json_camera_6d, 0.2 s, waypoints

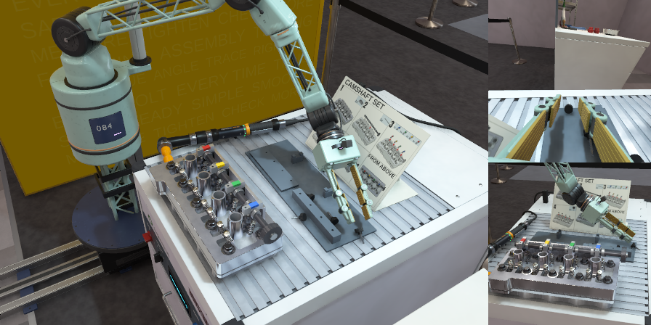R 345 155 1279, 26 91 -32, -95 19 -23, 48. Camera 995, 0 -78 -63
{"arm": {"position": [0.345, 0.155, 1.279], "rotation": [0.149, -0.362, -0.920, -0.954, 0.192, -0.230], "gripper": 0.048}}

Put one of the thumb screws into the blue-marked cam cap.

{"arm": {"position": [0.349, 0.162, 1.282], "rotation": [0.265, -0.389, -0.882, -0.929, 0.144, -0.342], "gripper": 0.040}}
